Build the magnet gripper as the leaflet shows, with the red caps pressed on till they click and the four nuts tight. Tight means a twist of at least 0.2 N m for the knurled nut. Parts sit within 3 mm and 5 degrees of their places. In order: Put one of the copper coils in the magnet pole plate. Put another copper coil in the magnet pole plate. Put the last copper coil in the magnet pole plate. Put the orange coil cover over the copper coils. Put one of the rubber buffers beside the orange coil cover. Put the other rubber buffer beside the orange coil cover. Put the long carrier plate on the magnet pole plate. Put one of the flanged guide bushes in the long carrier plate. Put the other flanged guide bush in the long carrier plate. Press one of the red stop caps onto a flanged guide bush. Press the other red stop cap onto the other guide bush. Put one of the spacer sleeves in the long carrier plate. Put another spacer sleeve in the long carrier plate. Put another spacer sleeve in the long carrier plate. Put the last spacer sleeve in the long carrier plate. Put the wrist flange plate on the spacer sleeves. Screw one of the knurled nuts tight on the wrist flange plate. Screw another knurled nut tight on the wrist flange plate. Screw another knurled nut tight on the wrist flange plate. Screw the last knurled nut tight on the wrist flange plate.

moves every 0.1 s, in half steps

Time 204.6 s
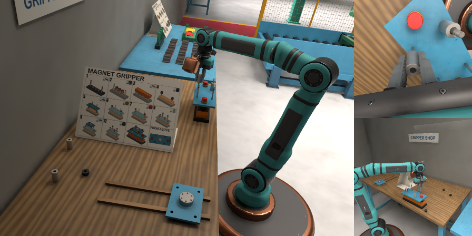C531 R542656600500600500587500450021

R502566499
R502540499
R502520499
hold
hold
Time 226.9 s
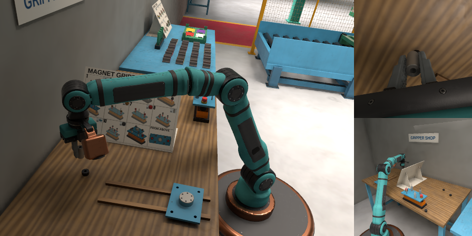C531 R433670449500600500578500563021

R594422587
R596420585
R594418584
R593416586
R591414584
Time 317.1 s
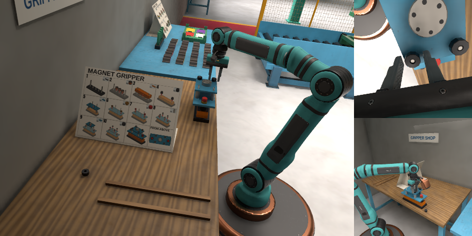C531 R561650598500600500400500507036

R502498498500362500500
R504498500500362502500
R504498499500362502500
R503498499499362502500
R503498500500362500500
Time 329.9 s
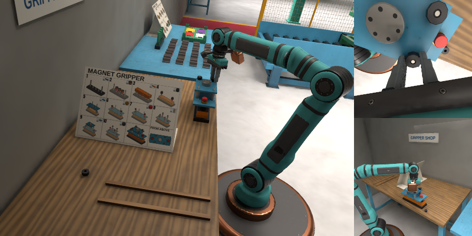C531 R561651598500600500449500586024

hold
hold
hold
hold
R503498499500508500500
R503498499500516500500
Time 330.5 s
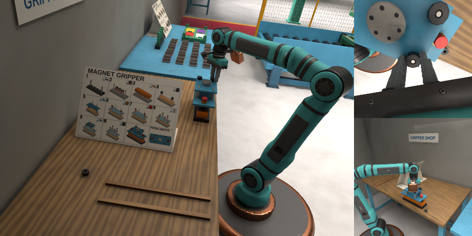C531 R561651598500600500446500584024

R503498499500518500500
R501498498500514500500
hold
hold
hold
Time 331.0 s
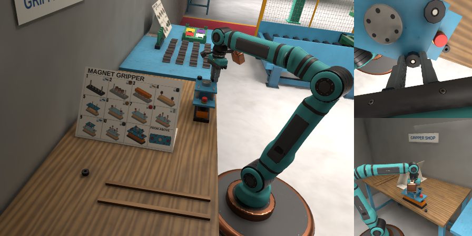C531 R561651598500600500452500588024

R503498499500502500521
hold
hold
hold
R503494499
R503478499
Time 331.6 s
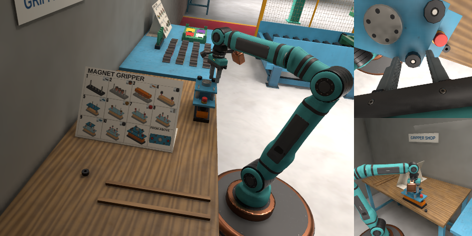C531 R561651598500600500453500588045

R502460501
R504454509500494500500
R507460517500484500500
R512466532500472500500
R515468543500462500500
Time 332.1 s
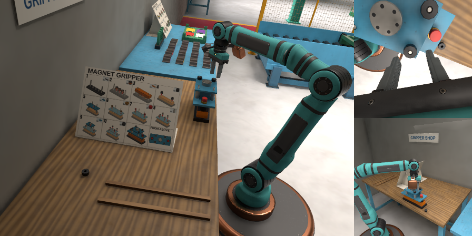C531 R562643600500600500447500585045

R518468551500454500500
R518470554500450500500
R518478554502450501500
R516486556501450501500
R513496556501450501500
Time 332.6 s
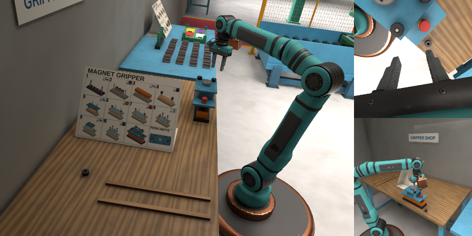C531 R565638611500600500422500562045

R512506557500450500500
R508518555500450500500
R507530552500450500500
R505542547502450499500
R503550544502452499500
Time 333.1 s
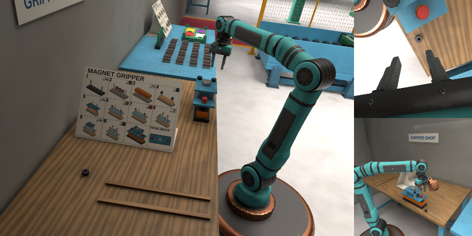C531 R566643622500600499405500530045

R501558535502452499500
R499560529500450502500
R497562519500450502500
R495560513500450502500
R496560504502450500500
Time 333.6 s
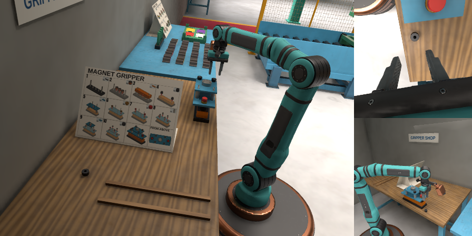C531 R566655628500600500400500495045

R496558500502450500500
R496558498502450500500
R497558495500452500500
R497554495499456502500
R498548495499462502500
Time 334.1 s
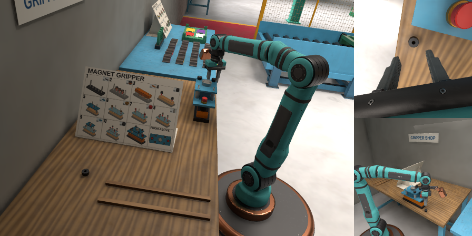C531 R565668628500600500408500461045

R500542496499474502500
R502540496500484500500
R502528496
hold
hold
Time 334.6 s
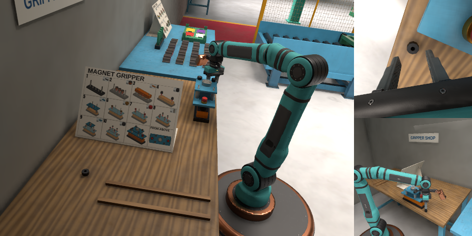C531 R564675628500600500414500450045

hold
hold
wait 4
R502518497
R504540498
R504558498
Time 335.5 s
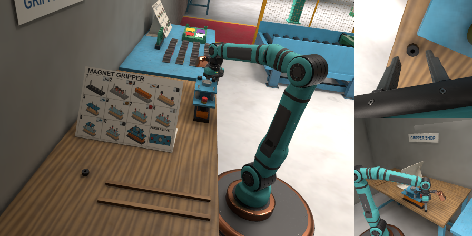C531 R564679628500600500414500450045

R503560499
R501550498502500501500
R501536498
R502520497
hold
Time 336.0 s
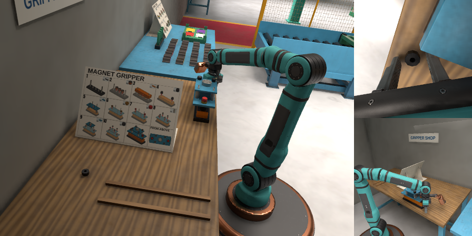C531 R564687628499600499413499450045

hold
hold
R506514501
R506520501
hold
hold
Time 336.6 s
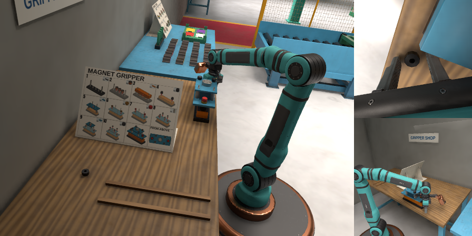C531 R564687627498600498413497450045

hold
R507520504506498494460
R507518504507498495460
R507518504507498495460
R507518504507500495474
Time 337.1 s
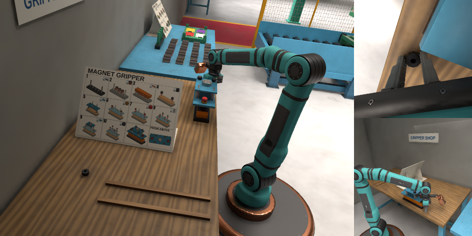C531 R564687627498600498414497450026

R507516504
R507504504507498495500
R508488502506494497500
R508466502505484496500
R508446498504472498500
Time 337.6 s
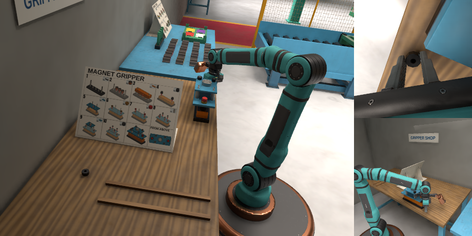C531 R565685628500600500416500446026

R506424494501462498500
R507414490500456500500
R506410489500452500500
R506410487500450500500
R506412483500450500500
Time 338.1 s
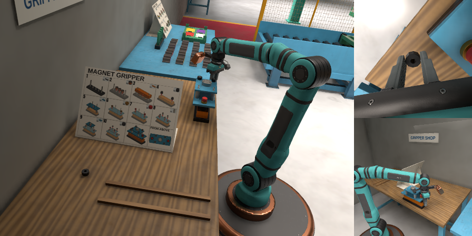C531 R566668626500600501438501422026

R504416478499448498500
R504420472499450498500
R502424466499450498500
R500430457498450501500
R497436449498450501500
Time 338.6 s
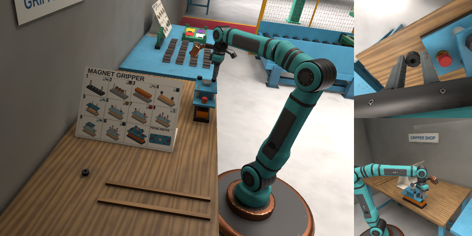C531 R566653620501600501470501405026

R495442438498448501500
R493448431500450500500
R495452424500450500500
R494458418500450500500
R495464412500450500500
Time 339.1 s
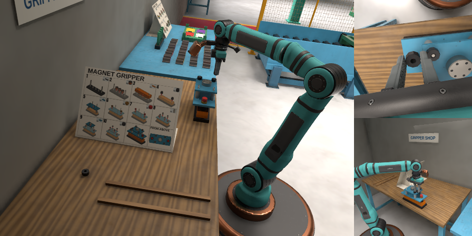C531 R564643605501600501506501400026

R494468406500450500500
R491474399498450500500
R489478393498450500500
R487482392498448500500
R486484393498450499500
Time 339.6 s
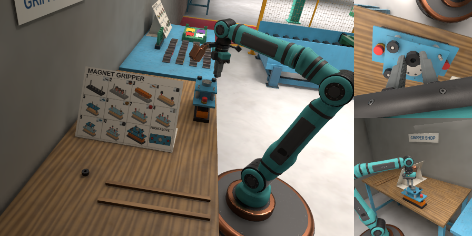C531 R562638585501600502541501409024

R486486400497454501500
R487492413497460501500
R492504438497472501500
R495518463
R499520484499494502500
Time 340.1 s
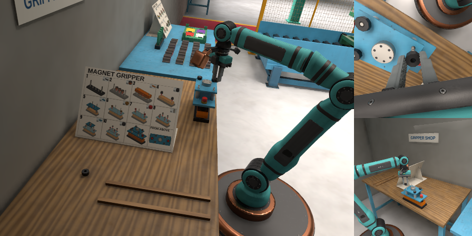C531 R560639570501600501560500420024

hold
hold
R502498501500500500500
hold
hold
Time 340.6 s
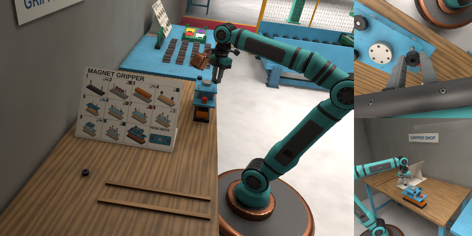C531 R559640570501600501561500421024

R499516502
R497530500
R497540500
R500536500
R502530501
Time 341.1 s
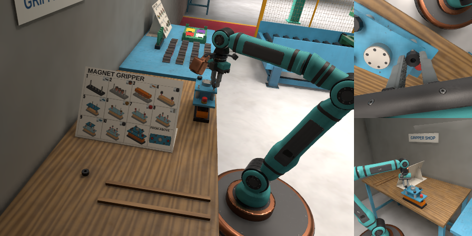C531 R559646570501600501561500421024

R502524501
R502518501
hold
hold
R501500498502546501500
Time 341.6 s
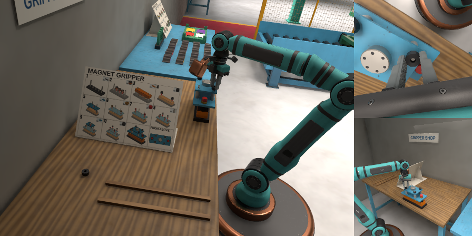C531 R559649570501600501560500420024

R501500498502590501500
R501500498502628501500
R500500500501640503500
R502500501501644502500
R502500500502644502500
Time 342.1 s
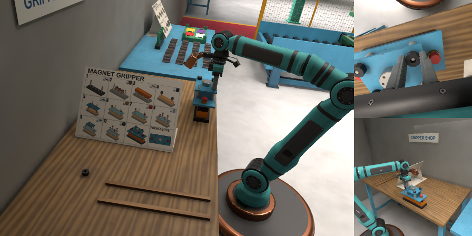C531 R559649570501600500477500403024

R502500500502644502500
R500500500503644501500
R500500500503644501500
R501500501503644500500
R502500501503644500500
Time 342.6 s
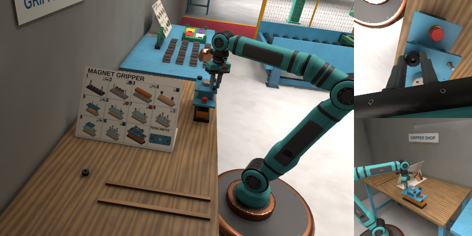C531 R559649570500600500405500470024

R502500501502642501500
R502500500502642500500
R502500500502642500500
R502500500502644500500
R502500499502644499500
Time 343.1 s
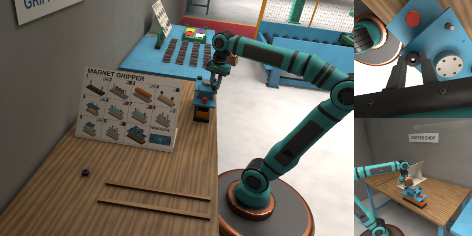C531 R559649570500600501424500566024

R503500500500644500500
R501500501501642501500
R502500501501642503500
R502500501502636501500
R502500500500598502500
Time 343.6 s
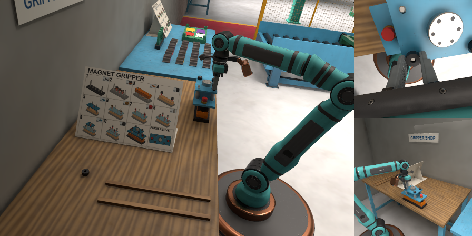C531 R559649570501600501514499599024

R502500500500554500500
hold
hold
hold
hold
R502500499500456500514
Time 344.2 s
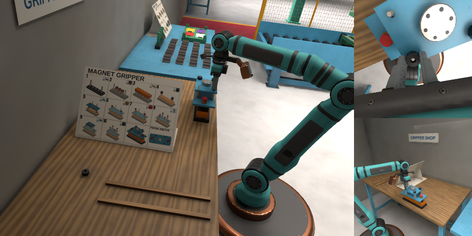C531 R559649570501600501529499596024

R502500499500412500512
R502500499500376500500
R502500500500364498500
R502500500500362498500
R502500501501362498500
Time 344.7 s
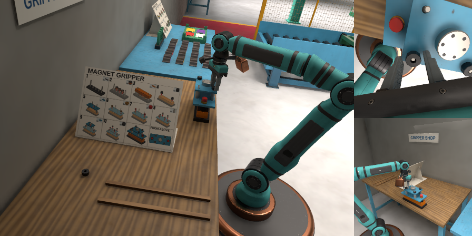C531 R559649570501600501454500589036

R502498501500362500500
R502498501500362500500
R503498500499362498500
R502500499499362498500
R502500499499362498500
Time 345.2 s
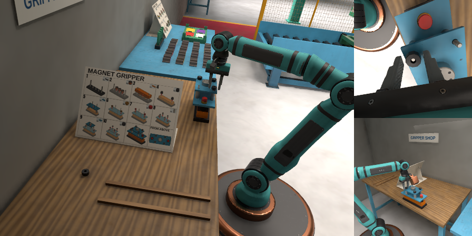C531 R559649570501600501401501511036

R502500500500362500500
R502498500500362500500
R502498501498362499500
R502498501498362499500
R502500501498364499500
